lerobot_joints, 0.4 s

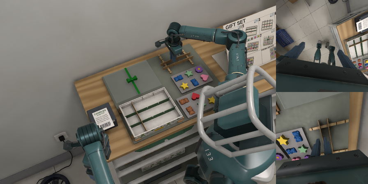R joints 88 90 -94 84 -89 84 -45, 365 -588 940, 0 0 -100, 64 -77 0, 12. L joints 117 32 -89 83 -69 107 -126, 477 159 1189, 0 0 -100, 0 -100 0, 110. Torso joints 404. Base. Camera 186 483 2147, 21 -55 -81, -96 -26 -7
{"right_j1.pos": 88.2, "right_j2.pos": 90.0, "right_j3.pos": -93.8, "right_j4.pos": 84.4, "right_j5.pos": -89.5, "right_j6.pos": 84.5, "right_j7.pos": -45.2, "right_grip.pos": 11, "left_j1.pos": 116.6, "left_j2.pos": 32.2, "left_j3.pos": -89.3, "left_j4.pos": 82.6, "left_j5.pos": -68.9, "left_j6.pos": 107.1, "left_j7.pos": -126.1, "left_grip.pos": 100, "t1.pos": 404.1, "forward.pos": 0.0, "left.pos": 0.0, "turn_left.pos": 0.0}

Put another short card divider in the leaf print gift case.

{"right_j1.pos": 83.8, "right_j2.pos": 92.4, "right_j3.pos": -96.8, "right_j4.pos": 82.8, "right_j5.pos": -88.1, "right_j6.pos": 77.3, "right_j7.pos": -49.4, "right_grip.pos": 11, "left_j1.pos": 116.5, "left_j2.pos": 32.1, "left_j3.pos": -89.3, "left_j4.pos": 82.6, "left_j5.pos": -68.9, "left_j6.pos": 107.1, "left_j7.pos": -126.1, "left_grip.pos": 100, "t1.pos": 404.1, "forward.pos": 0.0, "left.pos": 0.0, "turn_left.pos": 0.0}
